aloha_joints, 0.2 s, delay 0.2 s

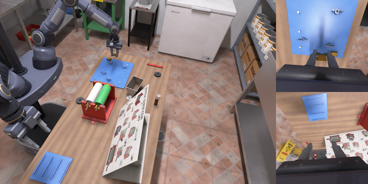R joints -28 23 -69 84 24 56 -47, 508 -440 276, 42 0 -91, 0 100 0, 61. L joints -1 36 -31 87 -1 53 70, 489 390 95, 0 0 -100, -100 -6 0, 31. Torso joints 504. Base. Camera 908 -680 933, -13 67 -73, 96 27 8
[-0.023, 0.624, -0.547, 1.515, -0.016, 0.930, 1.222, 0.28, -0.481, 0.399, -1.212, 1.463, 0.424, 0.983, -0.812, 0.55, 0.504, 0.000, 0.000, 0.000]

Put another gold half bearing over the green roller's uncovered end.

[-0.144, 0.623, -0.527, 1.515, -0.047, 0.973, 1.368, 0.23, -0.482, 0.399, -1.213, 1.462, 0.423, 0.984, -0.811, 0.55, 0.504, 0.000, 0.000, 0.000]
